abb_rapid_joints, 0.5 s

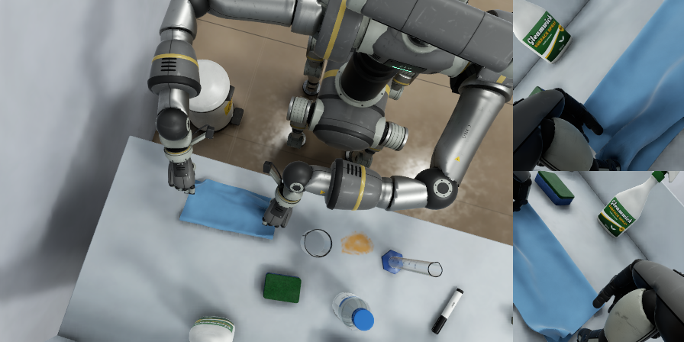R joints -40 95 61 101 95 -49 -5, 617 -424 85, 5 1 -100, 94 33 5, 16, tips 13 19 104, 13 59 105, 5 37 62, -9 34 56, -18 32 50. L joints 106 -5 -92 79 50 -78 77, 632 -201 18, -4 1 -100, -98 21 4, 19, tips 13 -17 105, 12 -62 105, 6 -36 61, -8 -33 53, -18 -33 49. Torso joints 177. Camera 706 -226 1059, -17 -5 -99, -28 96 0
T_ROB_R: MoveAbsJ [-39.5,95.0,61.0,101.4,95.0,-48.9,-5.0], vmax, fine, tool0;
T_ROB_R: g_MoveTo 15.7;
T_ROB_R: Set_thumb [12.6,19.4,104.2];
T_ROB_R: Set_index [12.6,58.6,105.2];
T_ROB_R: Set_middle [5.5,36.9,62.3];
T_ROB_R: Set_ring [-8.5,33.7,55.6];
T_ROB_R: Set_little [-18.4,32.5,50.4];
T_ROB_L: MoveAbsJ [106.0,-5.4,-91.5,79.1,50.3,-78.3,76.8], vmax, fine, tool0;
T_ROB_L: g_MoveTo 19.1;
T_ROB_L: Set_thumb [12.5,-17.3,104.6];
T_ROB_L: Set_index [12.4,-61.8,105.4];
T_ROB_L: Set_middle [5.7,-36.1,61.2];
T_ROB_L: Set_ring [-8.0,-33.3,53.4];
T_ROB_L: Set_little [-17.8,-32.7,49.4];
Set_torso [177.3];

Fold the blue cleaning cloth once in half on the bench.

T_ROB_R: g_MoveTo 15.6;
T_ROB_R: Set_index [12.4,58.5,105.2];
T_ROB_R: Set_middle [5.4,37.1,61.9];
T_ROB_R: Set_ring [-8.5,33.9,55.8];
T_ROB_R: Set_little [-18.2,32.4,50.4];
T_ROB_L: MoveAbsJ [106.3,-5.7,-91.1,78.2,50.7,-78.3,76.0], vmax, fine, tool0;
T_ROB_L: g_MoveTo 20.6;
T_ROB_L: Set_thumb [12.6,-16.6,104.7];
T_ROB_L: Set_index [12.4,-61.9,105.5];
T_ROB_L: Set_middle [5.7,-36.2,61.9];
T_ROB_L: Set_ring [-8.0,-34.3,55.4];
T_ROB_L: Set_little [-17.4,-32.6,49.2];
